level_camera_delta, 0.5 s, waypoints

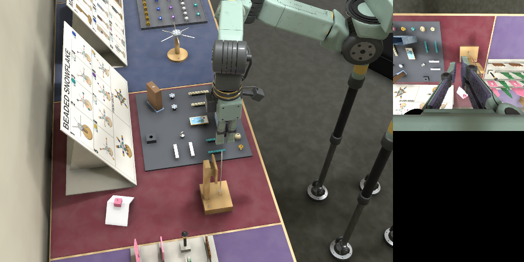R 63 908 781, -1 100 0, 17 0 -99, 10. Base. Camera 1110, 0 75 66, 100 0 0

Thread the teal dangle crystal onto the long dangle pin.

R540622652500500499514 B500500500
